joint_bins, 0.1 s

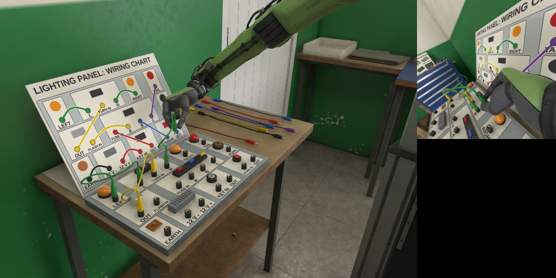R joints -31 58 31 70 124, 225 -608 932, 53 67 -52, 78 -62 -1, 1, tips 14 36 124, 16 59 125, 7 45 62, -10 44 55. Torso joints 825. Camera 702 93 1332, -58 -67 -47, -76 65 1

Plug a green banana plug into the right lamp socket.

133 122 122 134 128 0 128 128 128 128 128 128 128 128 128 128 128 128 128
